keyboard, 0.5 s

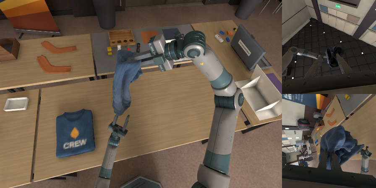R -7 484 433, -80 57 18, 51 81 -30, 12. L -50 895 361, 26 -85 47, -88 0 48, 60. Base. Camera 1253, 6 86 50, 100 -7 0

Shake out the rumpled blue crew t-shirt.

R> x6 L> r3 w3 z3
